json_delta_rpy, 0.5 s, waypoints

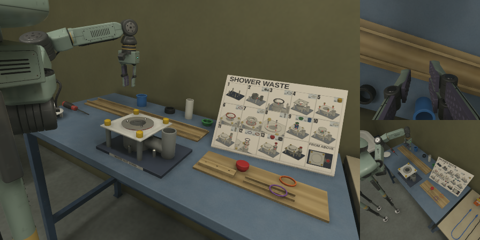R 723 127 1021, -1 -1 -100, -30 95 -1, 26. Base. Camera -26 -596 1252, 81 46 -37, 52 -85 7

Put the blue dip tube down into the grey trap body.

{"arm": {"position": {"x": 116.8, "y": 61.4, "z": -47.6}, "rotation": {"roll": 0.7, "pitch": -0.5, "yaw": 48.7}}}
